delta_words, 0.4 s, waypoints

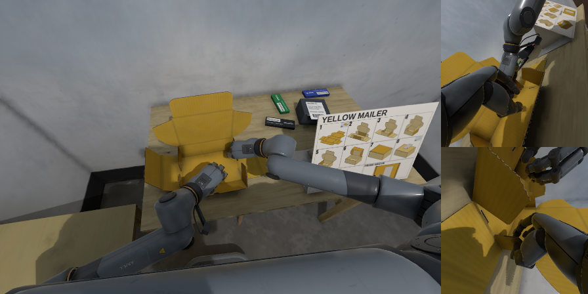R 69 611 425, -10 74 66, -99 -1 -14, 0, tips 16 43 105, 25 58 109, 6 45 63, -14 43 57. L -10 576 269, 16 91 38, -58 40 -71, 17, tips 17 -30 124, 25 -64 125, 6 -64 125, -14 -62 121. Base. Head -6 54. Camera 663, 0 81 58, 100 0 0

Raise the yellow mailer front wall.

R down 2 near 1 tipnear 1 tipright 1t504517489i499483488m500500501r500500500 L right 15 up 12 near 31 tipaway 11 ccw 12 tipright 8 close 5t500497499i500504499m500503500r500502500 B500500500
